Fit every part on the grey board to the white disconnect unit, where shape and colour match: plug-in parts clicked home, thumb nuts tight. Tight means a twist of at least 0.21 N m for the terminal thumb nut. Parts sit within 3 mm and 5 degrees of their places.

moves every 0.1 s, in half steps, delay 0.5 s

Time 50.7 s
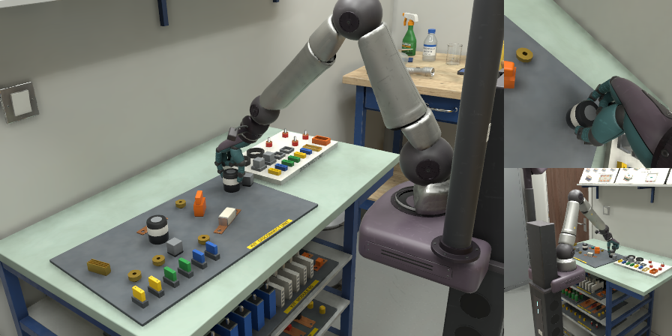C524 R479648569500600500419500558027t515518624i515575625m506544569r491540561l479539555e553535516

hold
R504478499m500501499r499501499l500501499
R504456502
R504434515
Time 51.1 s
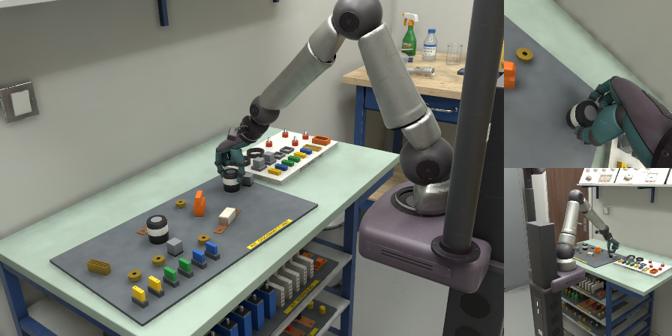C524 R479648569500600500419500558027t515518624i515575625m507544565r490540558l479540553e553535516

R504426532r500502499
R508438567
R513454599
R517476621
R519490624e486520571
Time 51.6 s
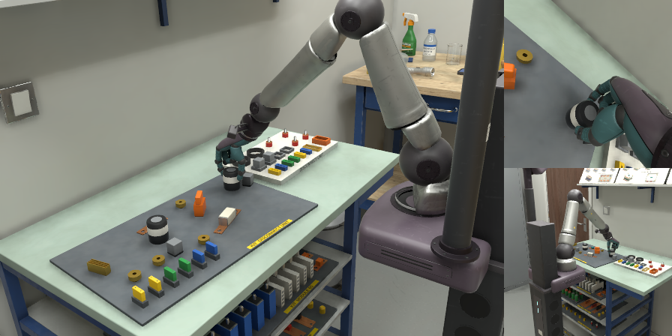C524 R479645569500600500419500558027t515518624i516575626m506544563r490541556l478541551e554534514

R522500614e487522568
R521508600e487524563
R520514578e490522556
R514520557
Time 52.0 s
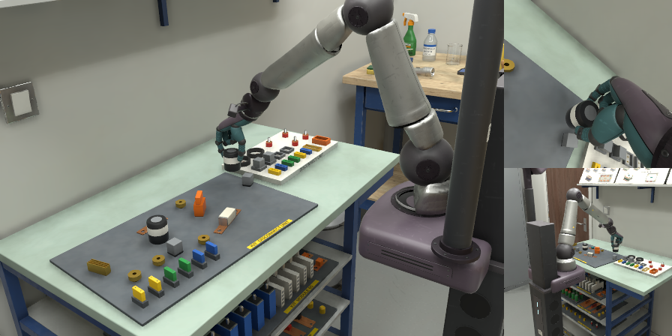C524 R480635578500600500419500558027t515518624i516575626m506545563r490543556l478541551e558533516

R509514531
R505506514
hold
hold
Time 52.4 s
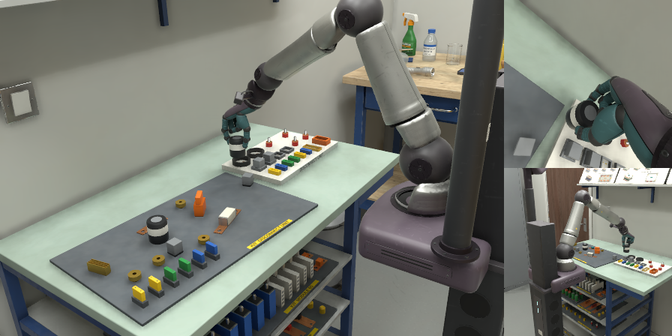C524 R483635599501600500419501558027t515518624i516575626m506545563r490543556l478541551e556537528

R503510500
R503522500
R502524503
R502516503
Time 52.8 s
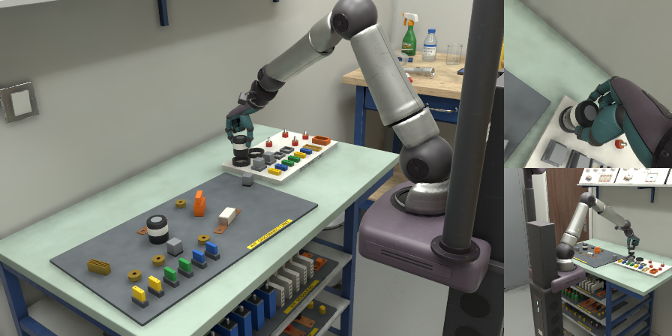C524 R484638607500600500419500558027t515518624i516575626m506545563r490543556l478541551e555539534

R501508504
R501506504
R501506502
R502506499
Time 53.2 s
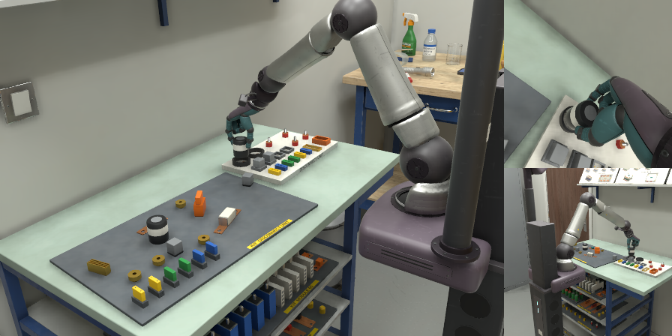C524 R485639607500600500419500558027t515518624i516575626m506545563r490543556l478541551e554539535

hold
hold
hold
R503504500t501520496i502480495
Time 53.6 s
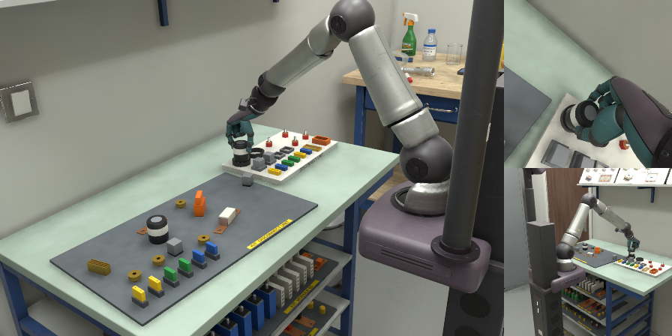C524 R484642608500600500419500558027t515518624i516575626m506545563r490543556l478541551e554541537

R504510499t502532491i503469490m500500501r500500501
R504514499t503537489i505464487
R505514496t503538488i506463487
R505514496i507463486m500500499r500500499
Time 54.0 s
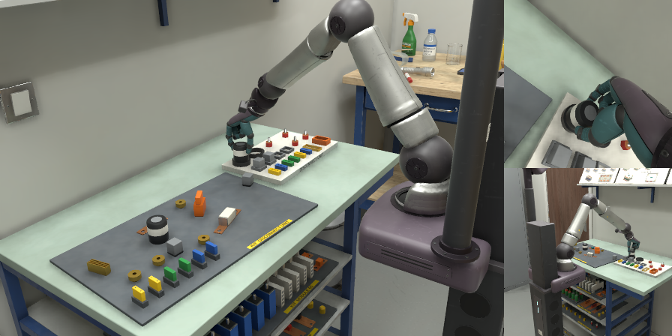C524 R484643608500600500419500558027t515518624i516575626m506545563r490543556l478541551e554541537

R508516497
R509522496
R509526496
hold
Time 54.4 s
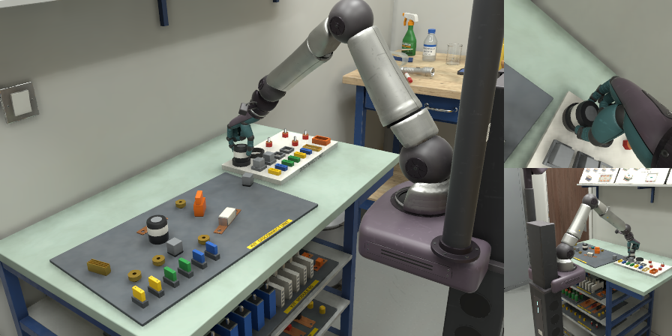C524 R484645608500600500419500558026t516518624i514574625m506545564r490543556l478541551e553541538

R509524496
hold
hold
R504514499t501519496i503480496
